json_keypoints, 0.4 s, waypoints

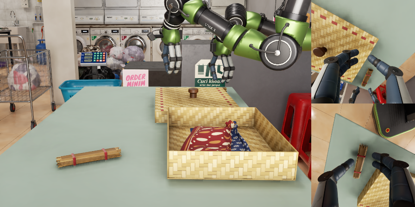R 458 107 857, 0 0 -100, -96 27 0, 42, tips 0 -30 145, 12 29 146, -12 29 146. L 516 317 908, 0 0 -100, 93 -37 0, 21, tips 0 19 145, 12 -18 147, -12 -19 147. Base. Camera -304 1151 1088, 71 -66 -25, -68 -73 -1
{"right": {"points": [457.3, 107.4, 977.3, 487.3, 98.8, 857.4, 428.0, 115.3, 857.2], "thumb": [0.0, -29.8, 145.5], "index": [11.5, 28.8, 146.5], "middle": [-11.5, 28.8, 146.3]}, "left": {"points": [516.3, 316.5, 1027.9, 535.0, 308.9, 907.8, 497.1, 324.2, 907.9], "thumb": [0.0, 19.4, 145.5], "index": [11.5, -18.4, 146.9], "middle": [-11.5, -18.7, 146.9]}, "base": [0.0, 0.0, 0.000]}

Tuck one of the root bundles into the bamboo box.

{"right": {"points": [462.7, 105.4, 937.1, 492.6, 97.5, 817.2, 433.0, 112.1, 817.1], "thumb": [0.0, -29.9, 145.4], "index": [11.5, 28.6, 146.4], "middle": [-11.5, 29.0, 146.3]}, "left": {"points": [516.3, 316.6, 1027.8, 534.9, 309.1, 907.8, 497.1, 324.3, 907.9], "thumb": [0.0, 18.9, 145.3], "index": [11.5, -17.6, 146.9], "middle": [-11.5, -17.9, 147.0]}, "base": [-0.1, 0.0, 0.000]}
